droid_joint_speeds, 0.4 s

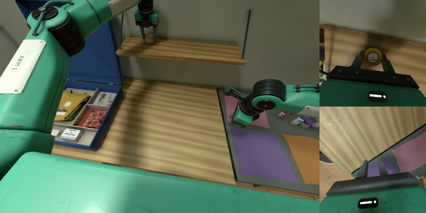R joints 106 62 -113 133 79 -75 4, 454 -265 191, 18 0 -98, 91 -38 16, 30. L joints 104 17 -95 47 93 -86 31, 827 175 371, 24 0 -97, 0 -100 0, 54. Torso joints 643. Base. Head 9 52. Camera 130 10 648, 61 9 -79, 15 -99 0

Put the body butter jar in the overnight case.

[0.00, 0.00, 0.00, 0.01, 0.00, 0.00, 0.00, 0.73, 0.07, 0.02, 0.04, 0.03, 0.01, -0.09, 0.02, 0.54, 0.000, 0.000, 0.000, 0.000, 0.00, 0.00]
